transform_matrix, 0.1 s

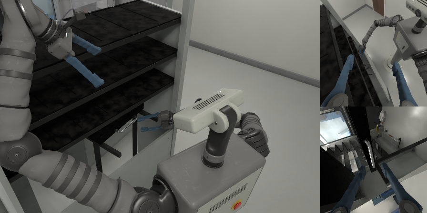R 610 -108 931, 53 80 -30, -31 -14 -94, 52. L 383 203 1506, -4 -67 -74, -89 36 -27, 124. Camera -303 462 1925, 62 -47 -62, -56 -83 6
right matrix: 0.791 -0.310 0.528 0.610 -0.588 -0.143 0.796 -0.108 -0.171 -0.940 -0.295 0.931; gripper: 0.052
left matrix: -0.446 -0.894 -0.043 0.383 -0.654 0.358 -0.667 0.203 0.611 -0.270 -0.744 1.506; gripper: 0.124

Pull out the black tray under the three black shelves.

right matrix: 0.785 -0.308 0.537 0.628 -0.594 -0.127 0.794 -0.084 -0.176 -0.943 -0.283 0.921
left matrix: -0.375 -0.927 0.001 0.389 -0.666 0.268 -0.696 0.205 0.645 -0.262 -0.718 1.515
